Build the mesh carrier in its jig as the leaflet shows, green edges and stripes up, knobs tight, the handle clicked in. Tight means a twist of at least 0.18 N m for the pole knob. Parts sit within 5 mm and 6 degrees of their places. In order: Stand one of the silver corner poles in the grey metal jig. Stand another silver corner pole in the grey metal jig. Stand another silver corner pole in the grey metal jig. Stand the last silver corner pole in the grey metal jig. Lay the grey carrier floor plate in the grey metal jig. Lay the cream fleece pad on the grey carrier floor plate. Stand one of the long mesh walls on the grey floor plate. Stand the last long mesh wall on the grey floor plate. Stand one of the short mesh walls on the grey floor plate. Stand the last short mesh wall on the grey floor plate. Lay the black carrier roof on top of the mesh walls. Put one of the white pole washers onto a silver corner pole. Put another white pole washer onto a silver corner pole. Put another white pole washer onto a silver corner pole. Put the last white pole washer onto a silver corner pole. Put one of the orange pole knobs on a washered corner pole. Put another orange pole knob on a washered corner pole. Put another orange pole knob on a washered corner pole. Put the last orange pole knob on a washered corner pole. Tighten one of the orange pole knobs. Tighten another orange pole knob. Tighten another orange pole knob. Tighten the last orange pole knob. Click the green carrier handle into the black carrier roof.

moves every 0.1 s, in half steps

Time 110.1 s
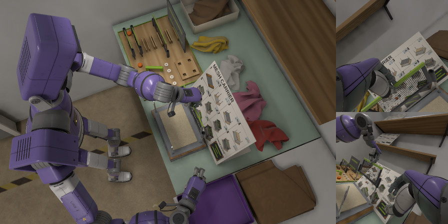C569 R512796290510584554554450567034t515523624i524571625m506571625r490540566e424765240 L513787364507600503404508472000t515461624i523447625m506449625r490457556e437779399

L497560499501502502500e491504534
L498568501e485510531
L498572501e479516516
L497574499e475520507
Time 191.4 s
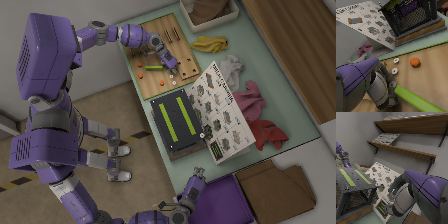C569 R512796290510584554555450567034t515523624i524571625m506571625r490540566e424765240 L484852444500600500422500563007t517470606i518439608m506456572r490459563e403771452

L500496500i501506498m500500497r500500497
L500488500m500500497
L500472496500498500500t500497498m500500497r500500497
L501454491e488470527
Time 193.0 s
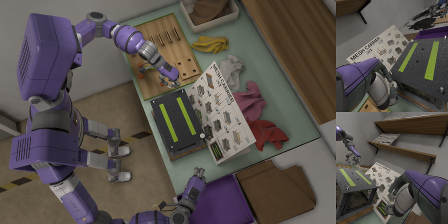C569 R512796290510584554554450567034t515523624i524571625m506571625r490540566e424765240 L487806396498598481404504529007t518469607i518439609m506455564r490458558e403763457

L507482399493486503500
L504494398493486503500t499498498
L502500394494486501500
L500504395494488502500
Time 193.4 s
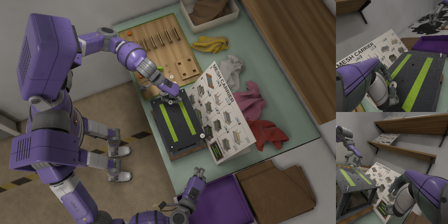C569 R512796290510584554555450567034t515523624i524571625m506571625r490540566e424765240 L488805373498597476402503519007t518469607i518439609m506455564r490458558e412774445

L500502395494488502500
L501500397494486502500
L501502397494486501500e534532418
L501504397494488501500e532526417
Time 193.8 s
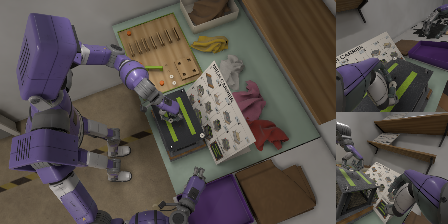C569 R512796290510584554555450567034t515523624i524571625m506571625r490540566e424765240 L488806350499596472400502509007t518469607i518439609m506455564r490458558e421783427

L503504396492488501500e528524409
L505502400493486503500e524520409
L504504409494488502500e518512416
L502506429496492500500e511508434
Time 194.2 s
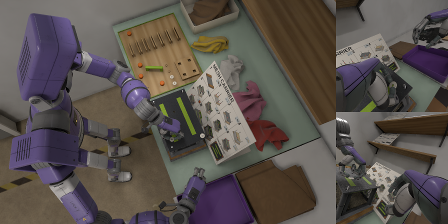C569 R512796290510584554554450567034t515523624i524571625m506571625r490540566e424765240 L489806330500594467400500500007t518469607i518439609m506455564r490458558e426787408

L502512454497494499500e502506460
L500518474
L500516489
hold
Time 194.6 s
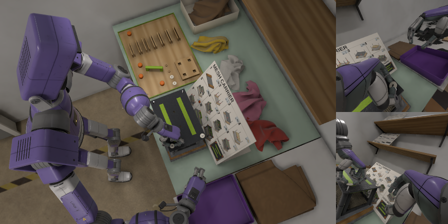C569 R512796290510584554555450567034t515523624i524571625m506571625r490540566e424765240 L489809325501594466400500498007t518469607i518439609m506455564r490458558e426788402

L500502500
hold
hold
L499502503491498499500
L499504503482498499500
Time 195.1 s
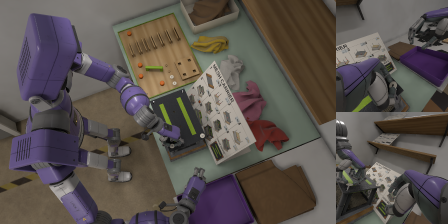C569 R512796290510584554555450567034t515523624i524571625m506571625r490540566e424765240 L489810325502593462400501497007t518469607i518439609m506455564r490458558e425788402

L498504501
L500502496496500500500
L501500491t498498498i501507496
L501502491502500499500
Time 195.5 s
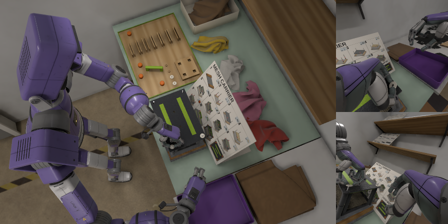C569 R512796290510584554555450567034t515523624i524571625m506571625r490540566e424765240 L489810323502591459400501497007t517469607i518439609m506455564r490458558e423789403

L500502496515500500500
L501502497529500501500
L501504497538500501500
L501508497538500501500t499498499i501506497m500500501
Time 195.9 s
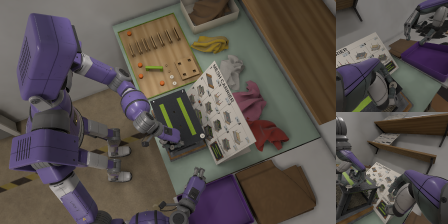C569 R512796290510584554555450567034t515523624i524571625m506571625r490540566e424765240 L489811324502598479400501497008t517470607i518439609m506455564r490458558e428787398

L499508498529500501500
L500508500520500500500
L500506500513500501500t500498498
hold
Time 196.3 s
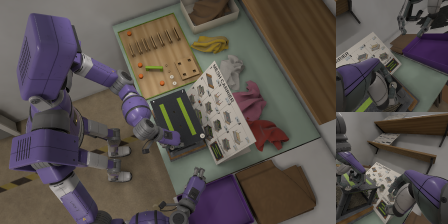C569 R512796290510584554555450567034t515523624i524571625m506571625r490540566e424765240 L489813324501600493400501497008t517470607i518439608m506455565r490458558e431785393

L500500500
hold
Li501505498
Lt500499499i500502499
L499498498t500501500i500499500
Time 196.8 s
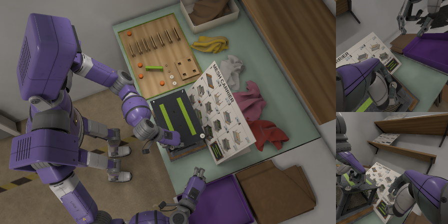C569 R512796290510584554555450567034t515523624i524571625m506571625r490540566e424765240 L489813324501600493400501497008t517470607i518439609m506455565r490458558e431785392

Lt500502500
Lt500503500i500497500
L500494500t500505500i499493499m500501503r500501502
L501486502t500502499i499496499m500501505r500501505
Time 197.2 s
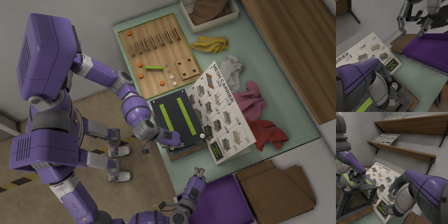C569 R512796290510584554555450567034t515523624i524571625m506571625r490540566e424765240 L489812324501600493400501497012t517473607i518436608m506456566r490458558e431785392

L501470506t500503499i499495499m500500506r500502506e514490507
L500456520t500501500m500500506r500501505
L501466552500502500500r500501504
L501484587500506500500
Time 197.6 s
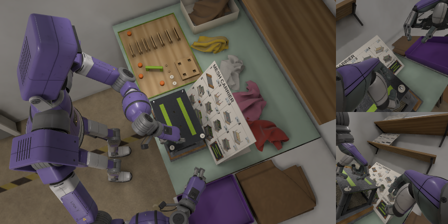C569 R512796290510584554554450567034t515523624i524571625m506571625r490540566e424765240 L489805329501600492400501498017t517475607i517431607m506456573r490460565e433783397

L498496607502506499500m500500501
L497498610503506501500m500500501e475494598
L497500608503506501500e472488597
L497500615503506501500e463484601
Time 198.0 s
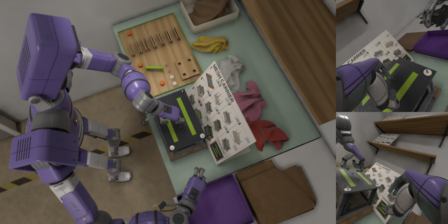C569 R512796290510584554554450567034t515523624i524571625m506571625r490540566e424765240 L489804353501600494400502503017t517475607i517431607m506456574r490460566e427782418

L497502610503506501500e459482592
L497500610503506501500e455474592
L498502607501506502500e452468586
L502502610500506500500e449462583
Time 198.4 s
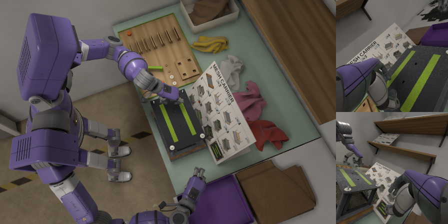C569 R512796290510584554554450567034t515523624i524571625m506571625r490540566e424765240 L488804377501600495400501507017t517475607i517431607m506456574r490460566e418777438

L499506609502506499500e446458578
L495514609503506501500
L495532600503506501500
L497552593502506499500
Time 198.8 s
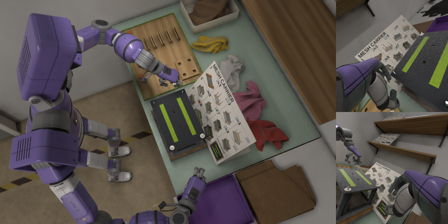C569 R512796290510584554554450567034t515523624i524571625m506571625r490540566e424765240 L487808400500600497401501512017t517475607i517431607m506456574r490460566e405768453

L498566586502506499500
L500576581502508499500
L500580576503508501500
L500582576503506501500
